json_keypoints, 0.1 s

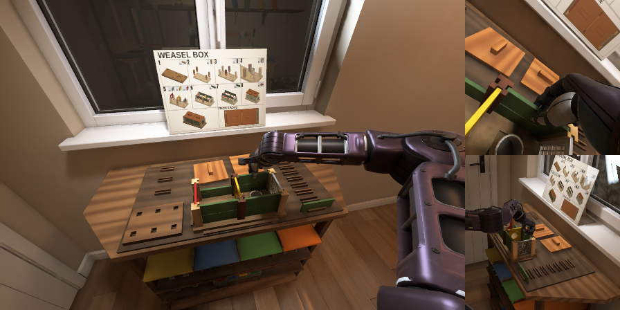R 534 -183 115, -1 3 -100, 99 -11 -1, 5, tips 13 30 106, 21 47 106, 6 49 106, -8 35 50, -18 34 45. Base. Head -12 36. Camera 137 -21 510, 79 -17 -59, -21 -98 0
{"arm": {"points": [534.7, -187.0, 234.7, 521.3, -181.7, 115.0, 546.2, -184.3, 114.7], "thumb": [12.6, 30.4, 105.7], "index": [20.5, 47.3, 106.3], "middle": [5.7, 48.8, 106.0], "ring": [-8.0, 34.9, 49.9], "little": [-18.0, 34.1, 44.8]}, "base": [0.0, 0.0, 0.000], "head": [-0.214, 0.630]}

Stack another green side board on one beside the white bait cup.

{"arm": {"points": [534.6, -187.0, 235.3, 517.0, -181.2, 115.5, 550.3, -184.8, 115.1], "thumb": [12.6, 25.4, 105.7], "index": [20.5, 52.3, 106.3], "middle": [5.7, 53.8, 105.9], "ring": [-8.0, 35.0, 49.8], "little": [-17.8, 34.2, 44.7]}}
